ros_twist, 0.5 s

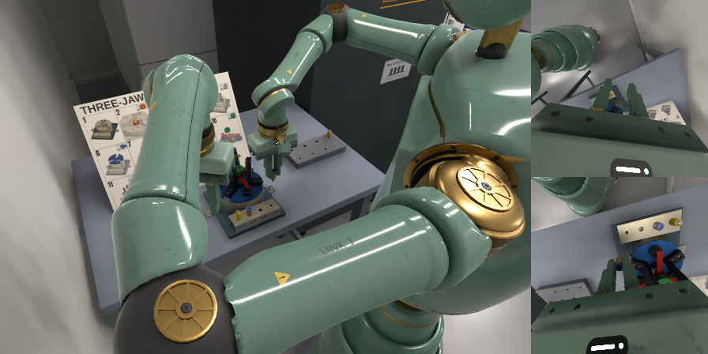R 404 -26 126, -1 -1 -100, 57 82 -1, 14. L 400 263 277, -1 0 -100, 96 28 -1, 28. Base. Camera 136 562 685, 33 -67 -67, -90 -44 0

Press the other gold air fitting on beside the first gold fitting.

right_twist: {linear: {x: 0.007, y: 0.111, z: -0.092}, angular: {x: 0.00, y: 0.00, z: 0.00}}
right_gripper: {position: 0.000}
left_twist: {linear: {x: 0.000, y: 0.001, z: 0.000}, angular: {x: 0.00, y: 0.00, z: 0.00}}
left_gripper: {position: 0.028}
cmd_vel: {linear: {x: 0.000, y: 0.000}, angular: {z: 0.000}}
